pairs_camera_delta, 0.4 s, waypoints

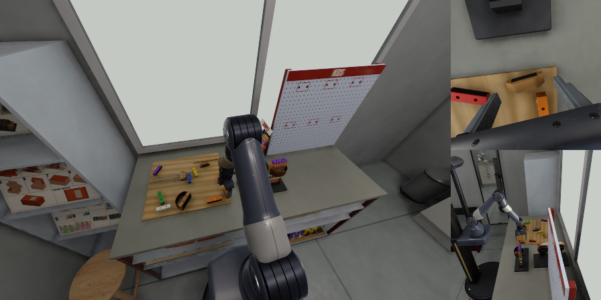R 6 231 893, 0 73 68, 37 63 -68, 88. Base. Head -12 43. Camera 843, 0 -73 -68

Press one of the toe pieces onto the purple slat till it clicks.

position x=-2 y=+13 z=+11 rotation rx=+0.0 ry=+0.4 rz=+0.3 | base forward=+0 left=+0 turn_left=+0.0
